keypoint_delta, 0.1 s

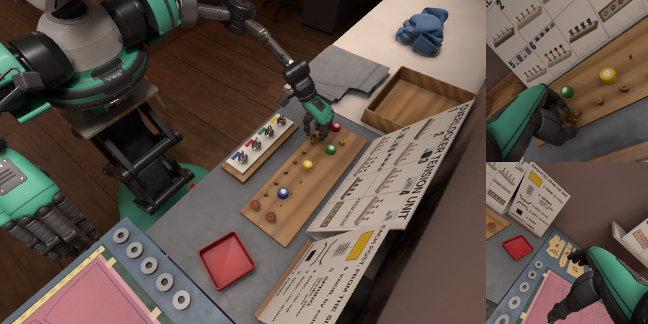R -289 403 188, 0 100 0, 76 0 -65, 96, tips 15 -12 123, 21 106 124, 4 106 125, -13 107 122, -28 104 102. L 217 693 599, 0 100 0, -81 1 58, 14, tips 15 -27 124, 15 -68 126, 7 -43 74, -10 -41 66, -21 -39 59. Base. Camera 1525, -2 81 58, 100 3 0

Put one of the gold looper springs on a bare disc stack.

R500500500t500500500 L500500500503500497496500502t500497500i500503500m500500500r500500499l500500500 B500500500
